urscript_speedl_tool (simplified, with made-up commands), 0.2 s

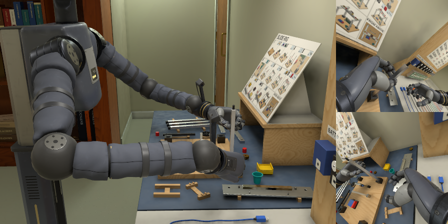R 143 420 842, -17 47 87, 97 24 6, 36, tips 15 22 124, 24 72 125, 6 73 125, -10 40 66, -21 39 60. L 200 373 1003, 1 18 -98, -100 5 0, 9, tips 15 -36 123, 23 -61 125, 6 -59 124, -10 -43 56, -22 -42 51. Base. Camera 1362, -1 30 95, 100 2 0

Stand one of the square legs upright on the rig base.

right: speedl(in_tool([0.000, 0.000, 0.000, 0.00, 0.00, 0.00]), a=5)
right: rq_move(160)
right: set_thumb([0.000, 0.000, 0.000])
right: set_index([0.000, 0.000, 0.000])
right: set_middle([0.000, 0.000, 0.000])
right: set_ring([0.000, 0.000, 0.000])
right: set_little([0.000, 0.000, 0.000])
left: speedl(in_tool([-0.025, 0.003, 0.005, 0.00, 0.00, 0.00]), a=5)
left: rq_move(255)
left: set_thumb([0.000, 0.000, 0.000])
left: set_index([0.000, 0.000, 0.000])
left: set_middle([0.000, 0.000, 0.000])
left: set_ring([0.000, 0.000, 0.000])
left: set_little([0.000, 0.000, 0.000])
set_base([0.000, 0.000, 0.00])
